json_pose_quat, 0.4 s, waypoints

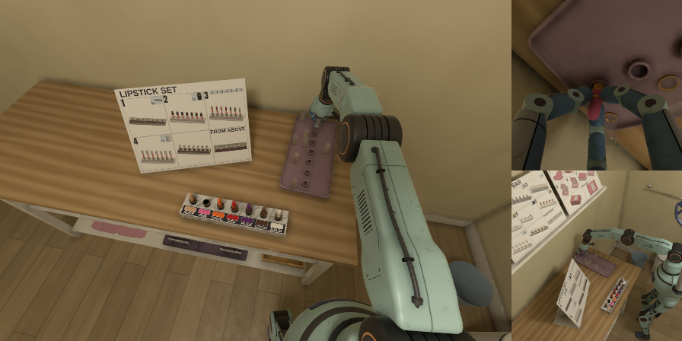R 754 -86 41, 25 -3 -97, -14 99 -6, 11, tips 0 -14 146, 12 7 146, -11 7 146. Base. Head -3 56. Camera 41 207 746, 56 -3 -83, -5 -100 0
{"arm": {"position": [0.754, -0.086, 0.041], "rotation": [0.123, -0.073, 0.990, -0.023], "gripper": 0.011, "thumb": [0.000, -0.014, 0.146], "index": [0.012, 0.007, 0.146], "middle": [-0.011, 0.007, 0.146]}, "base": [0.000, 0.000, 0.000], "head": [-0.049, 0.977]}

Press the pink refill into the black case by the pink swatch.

{"arm": {"position": [0.754, -0.086, 0.044], "gripper": 0.000, "thumb": [0.000, 0.001, 0.138], "index": [-0.007, -0.004, 0.133], "middle": [0.008, -0.005, 0.133]}}
